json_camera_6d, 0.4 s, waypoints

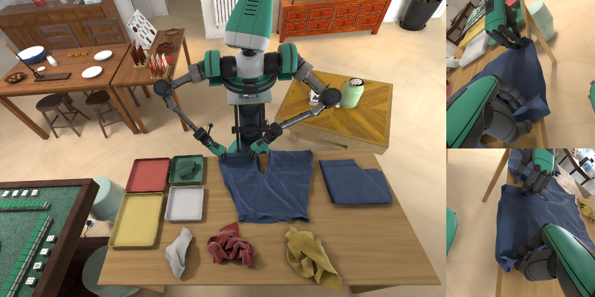R -10 50 1344, 10 61 79, 92 25 -31, 0, tips 12 43 124, 23 52 126, 8 55 128, -12 47 122, -27 49 109. L 203 34 1322, 10 61 79, 95 -29 11, 28, tips 15 -26 124, 21 -68 125, 5 -69 125, -12 -67 122, -28 -68 109. Base. Camera 1108, -9 -61 -79
{"right": {"position": [-0.010, 0.050, 1.344], "rotation": [0.383, -0.753, 0.536, 0.919, 0.248, -0.308], "gripper": 0.000, "thumb": [0.012, 0.043, 0.124], "index": [0.023, 0.052, 0.126], "middle": [0.008, 0.055, 0.128], "ring": [-0.012, 0.047, 0.122], "little": [-0.027, 0.049, 0.109]}, "left": {"position": [0.203, 0.034, 1.322], "rotation": [-0.300, -0.736, 0.607, 0.949, -0.294, 0.113], "gripper": 0.028, "thumb": [0.015, -0.026, 0.124], "index": [0.021, -0.068, 0.125], "middle": [0.005, -0.069, 0.125], "ring": [-0.012, -0.067, 0.122], "little": [-0.028, -0.068, 0.109]}, "base": [0.000, 0.000, 0.000]}

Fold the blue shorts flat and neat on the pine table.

{"right": {"position": [-0.010, 0.051, 1.345], "rotation": [0.382, -0.755, 0.534, 0.919, 0.248, -0.307], "gripper": 0.000, "thumb": [0.019, 0.076, 0.106], "index": [0.019, 0.029, 0.116], "middle": [0.004, 0.040, 0.120], "ring": [-0.012, 0.047, 0.122], "little": [-0.028, 0.050, 0.109]}, "left": {"position": [0.205, 0.034, 1.322], "rotation": [-0.304, -0.731, 0.611, 0.948, -0.297, 0.116], "gripper": 0.025, "thumb": [0.015, -0.027, 0.124], "index": [0.021, -0.067, 0.125], "middle": [0.004, -0.066, 0.125], "ring": [-0.012, -0.067, 0.122], "little": [-0.028, -0.069, 0.109]}, "base": [0.000, 0.000, 0.000]}
